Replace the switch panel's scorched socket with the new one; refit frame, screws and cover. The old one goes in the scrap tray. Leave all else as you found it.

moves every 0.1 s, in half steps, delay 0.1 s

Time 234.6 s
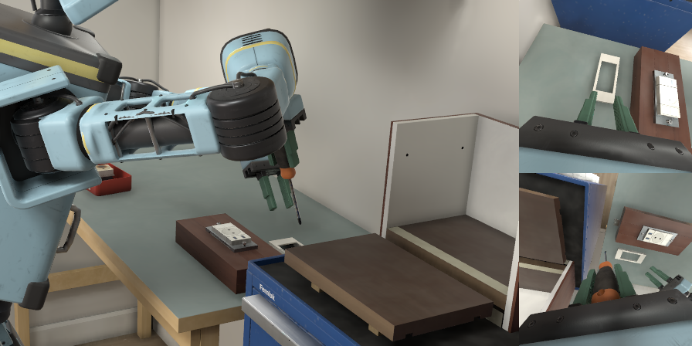C517 R514610634526595515420513558033e497567550 L520655696530577443412500453030e433615759

R443536580485486527500e521500606
R451534569487488524500e515510595 L500500500
R460528555489490519500
R475528534492494512500
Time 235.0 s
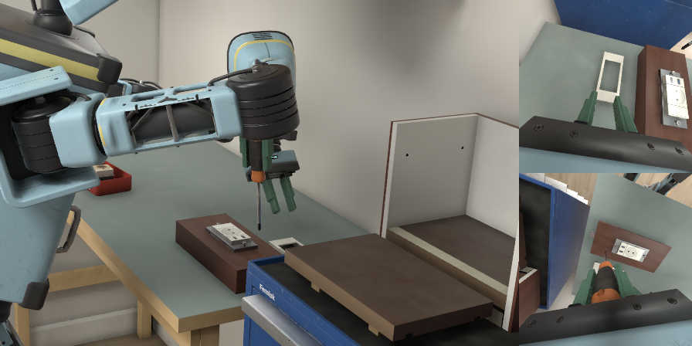C517 R503617650508600505413504550033e503567572 L521656696530577444412500453030e433616758

R490520515
R497512503
hold
R500500500
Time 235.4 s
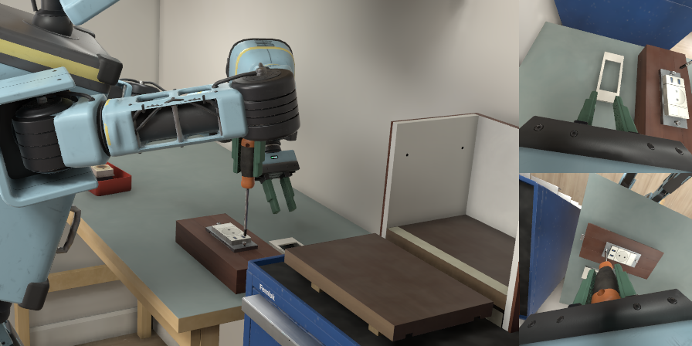C517 R499623657501600501411500546033e503569579 L521656696531577444412500453030e433616758

R500500500499500502500
hold
hold
R500508503
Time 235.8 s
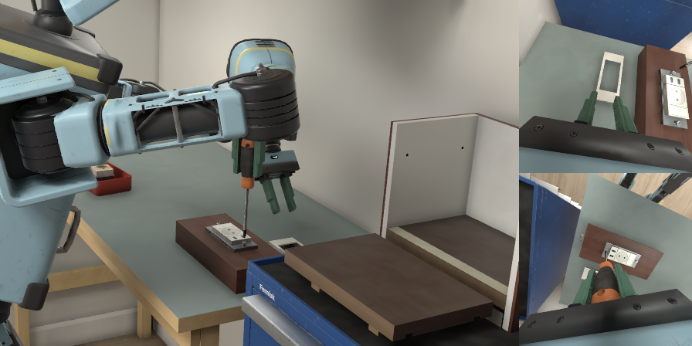C517 R499623656500600500411500546033e503570579 L521656696531577444412500452030e433616758

R498518506
R498522506
R499518502500506500500
R498510499500532500500
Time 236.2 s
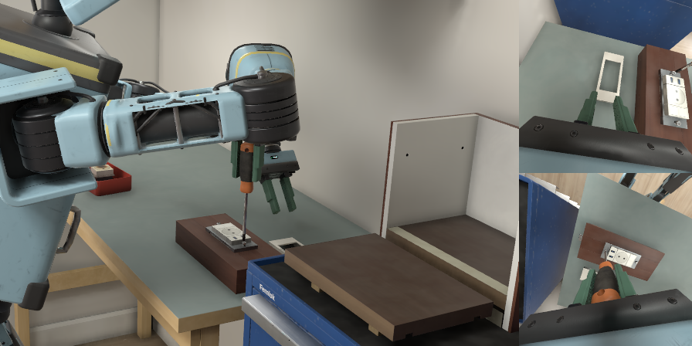C517 R498626657500600500411500546033e504571580 L521656696531577444412500452030e433616758

R498506499502562501500
R497504500500590500500e497488503
R499504502499606502500
R499504502499612502500
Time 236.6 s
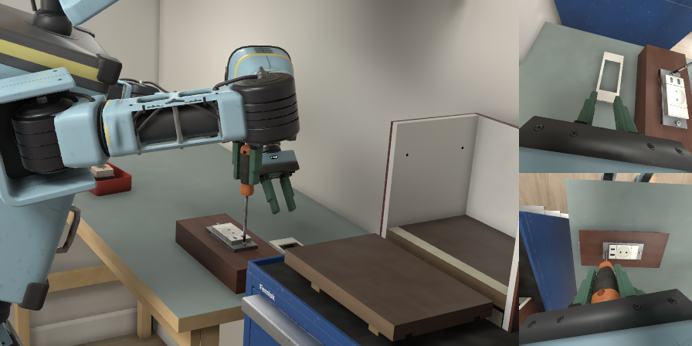C517 R498627657501600501438500579033e504570580 L521656696531577444412500452030e433616758

R499504502502614501500
R499504502502616501500e496484505
R499504502502620501500
R499504502500622500500
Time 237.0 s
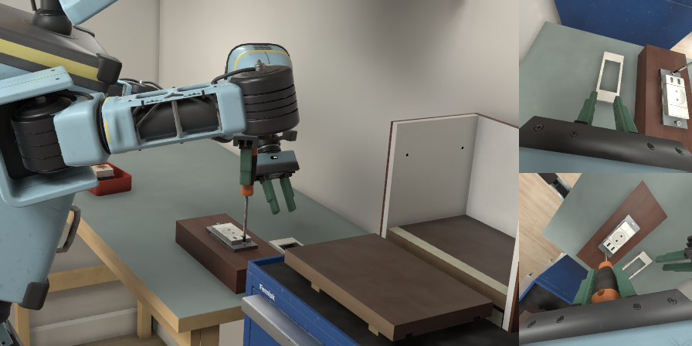C517 R498627658501600500518500598033e503567581 L521656696530577444412500452030e433616758

R500504503499620502500
R502504501500620503500e496484505
R502504501502620501500
R500506500500620500500
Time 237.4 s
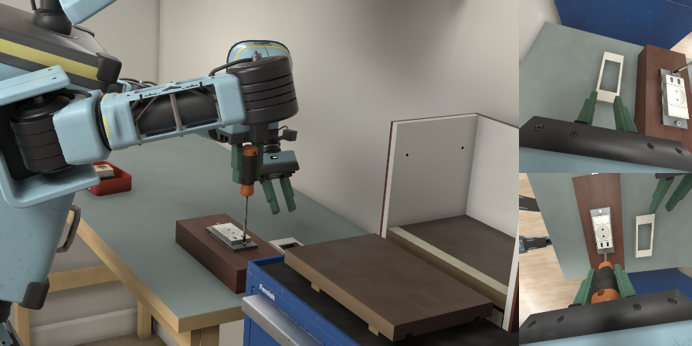C517 R499627658501600499588500547033e502564582 L521656696530577444412500453030e433616758

R502506501500620500500
R502504501502620501500e493478502
R502504501502620501500
R500504500500620500500
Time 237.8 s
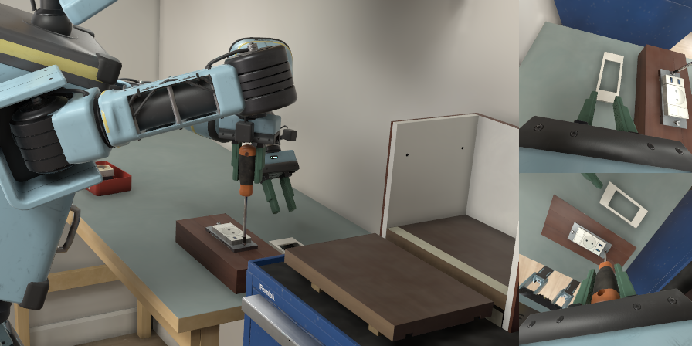C517 R499627658500600499592500460033e501560582 L521656696531577444412500452030e433616758

R500504500500620500500
R501504498500620500500
R500504497500620500500e490476505
R500504497500620500500
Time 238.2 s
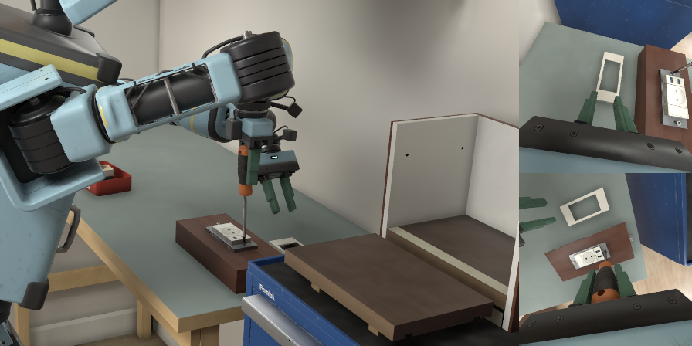C517 R499627658499600499526499403033e499556583 L521656696531577444412500452030e433616758

R498506499500618500500
R498506499500604500500
R498504499500586500500e489476506
R498504499500554500500
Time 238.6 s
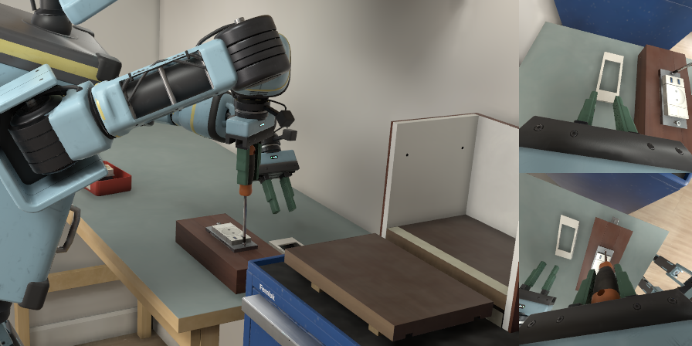C517 R499627657500600500444500417033e497550583 L521656696531577444412500452030e433616758

hold
hold
hold
R502498501500468500500
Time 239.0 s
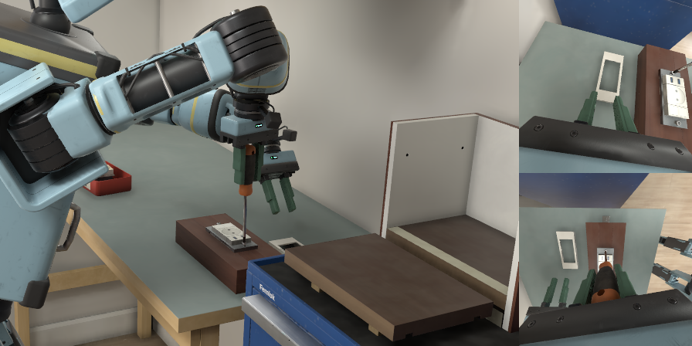C517 R499627657500600500426500433033e496548584 L521656696530577444412500453030e433615758

R502492501499434502500
R502490501499406502500
R502494501502390501500
R500498503502382501500
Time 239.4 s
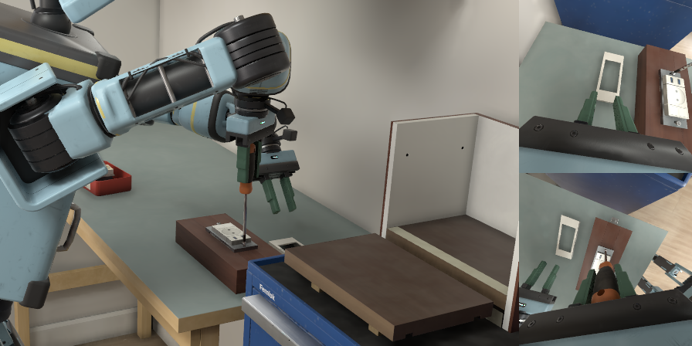C517 R499626657499600499461499408033e497551583 L521656696531577444412500452030e433615758

R500500503500380500500e508520499
R499500502500382500500
R499500502500380500500
R499498502501380498500
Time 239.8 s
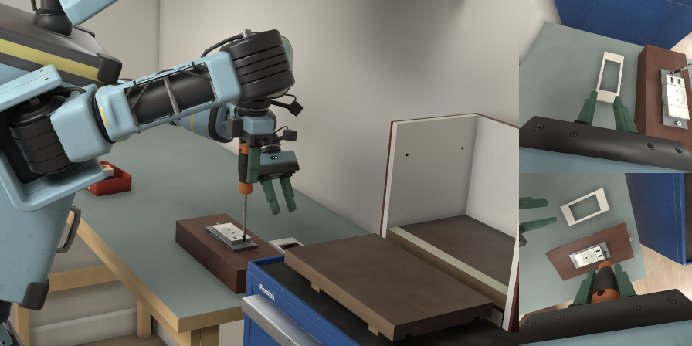C517 R499626658499600499547500412033e500557583 L521657696530577444412500452030e433616758

R497502500500380500500e506518500
R497500500500380500500
R497500500500380500500
R497502500499382502500
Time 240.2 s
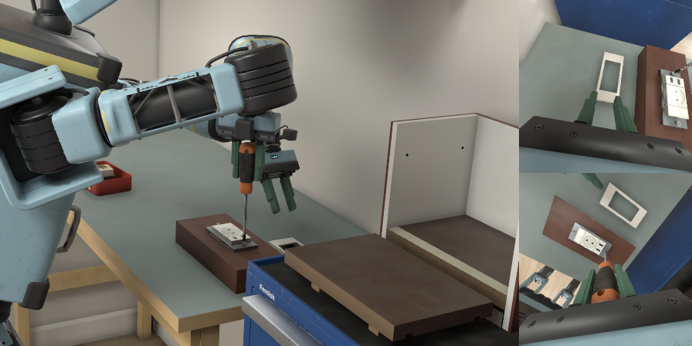C517 R499626658501600499598499482033e501561582 L521656696531577444412500452030e433615758

R498500499499382502500e504514498
R498500499502380501500
R498500499500380500500
R500500497500380500500
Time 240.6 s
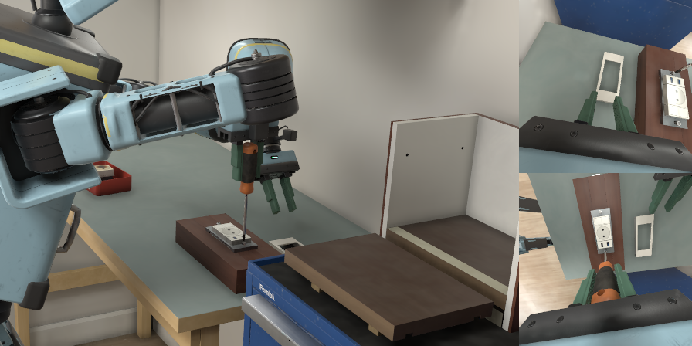C517 R498626658500600500576500565033e502565581 L521656696531577444412500453030e433616758

R498500499500380500500e503512497
R501500498500380500500
R501500498500382500500
R500500497500384500500
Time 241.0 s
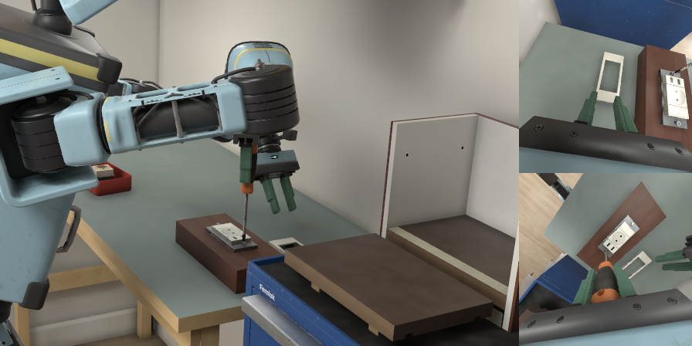C517 R498626658501600500496500600033e503568581 L521656696531577444412500452030e433615758

R501500498500386500500e501508498
R501506498500398500500
R500512500498420499500
R500510500498480499500
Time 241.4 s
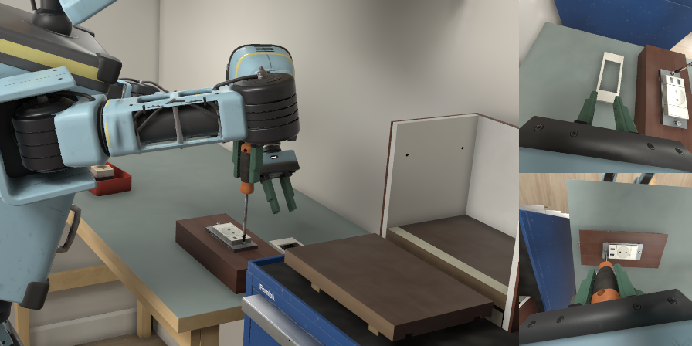C517 R498626657500600501430500571033e504571580 L521656696531577444412500452030e433615758

R500506500500542500500
R500506500500586500500
R499506502500606500500e499490502
R499506502500614500500
